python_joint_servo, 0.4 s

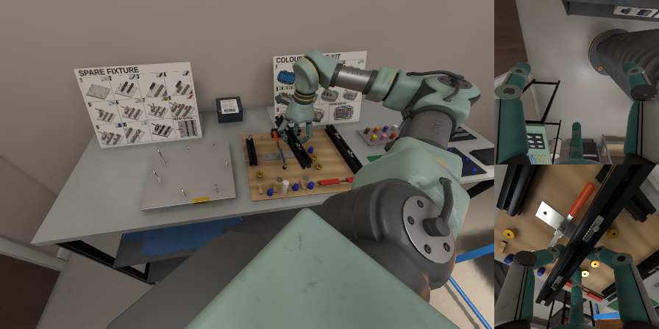R joints 115 90 -115 108 -126 109 -80, 348 -529 107, 1 0 -100, -47 -88 0, 33, tips 0 -28 147, 17 12 145, -21 12 144. L joints -3 128 24 125 -79 100 -79, 307 331 324, 0 0 -100, 0 -100 0, 142, tips 0 82 147, 71 -41 147, -71 -41 147. Torso joints 380. Base. Head -43 49. Camera 81 -54 552, 48 -45 -75, -68 -74 0
right.servo_j([2.007, 1.573, -2.003, 1.877, -2.193, 1.909, -1.390])
right.gripper.move(0.033)
right.move_thumb(0.000, -0.028, 0.147)
right.move_index(0.017, 0.012, 0.145)
right.move_middle(-0.021, 0.012, 0.144)
left.servo_j([-0.051, 2.227, 0.415, 2.174, -1.384, 1.741, -1.387])
left.gripper.move(0.142)
left.move_thumb(0.000, 0.082, 0.147)
left.move_index(0.071, -0.041, 0.147)
left.move_middle(-0.071, -0.041, 0.147)
torso.move(0.380)
base.move(0.000, 0.000, 0.000)
head.move(-0.744, 0.851)

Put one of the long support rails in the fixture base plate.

right.servo_j([2.023, 1.312, -2.090, 1.937, -2.026, 1.735, -0.995])
right.gripper.move(0.018)
right.move_thumb(0.000, -0.010, 0.139)
right.move_index(0.017, -0.002, 0.141)
right.move_middle(-0.023, 0.003, 0.143)
left.servo_j([-0.050, 2.224, 0.417, 2.176, -1.386, 1.743, -1.386])
